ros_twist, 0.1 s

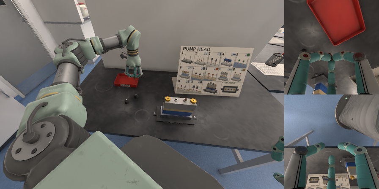R 326 -203 1032, 0 0 -100, 0 100 0, 41, tips 0 -29 146, 24 14 146, -24 14 146. L 504 422 927, 0 -1 -100, 86 50 -1, 6, tips 0 11 133, 9 -5 132, -10 -6 132. Base. Head 37 46. Camera 90 49 1331, 56 42 -72, 60 -80 0

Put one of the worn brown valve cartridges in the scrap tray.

right_twist: {linear: {x: 0.000, y: 0.000, z: 0.000}, angular: {x: 0.00, y: 0.00, z: 0.00}}
right_gripper: {position: 0.041}
right_thumb: {thumb_x: 0.000, thumb_y: 0.000, thumb_z: 0.000}
right_index: {index_x: 0.000, index_y: 0.000, index_z: 0.000}
right_middle: {middle_x: 0.000, middle_y: 0.000, middle_z: 0.000}
left_twist: {linear: {x: 0.038, y: 0.182, z: -0.084}, angular: {x: 0.00, y: 0.00, z: 0.00}}
left_gripper: {position: 0.000}
left_thumb: {thumb_x: 0.000, thumb_y: 0.000, thumb_z: 0.000}
left_index: {index_x: 0.000, index_y: 0.000, index_z: 0.000}
left_middle: {middle_x: 0.000, middle_y: 0.000, middle_z: 0.000}
cmd_vel: {linear: {x: 0.000, y: 0.000}, angular: {z: 0.00}}
head: {pan: 0.00, tilt: 0.00}
